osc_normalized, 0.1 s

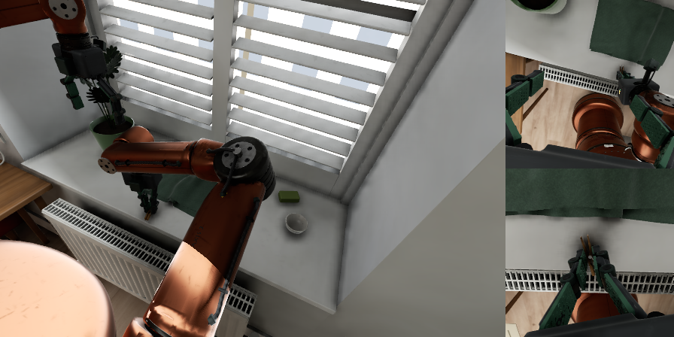R 627 116 30, 0 0 -100, 29 -96 0, 12. L 657 263 317, 0 0 -100, 0 -100 0, 138. Camera 248 -325 693, 73 21 -65, 38 -92 13

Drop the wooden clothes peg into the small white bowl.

[-0.002, -0.001, 0.055, 0.000, 0.000, 0.000, 0.86, 0.000, 0.000, 0.000, 0.000, 0.000, 0.000, -1.00]
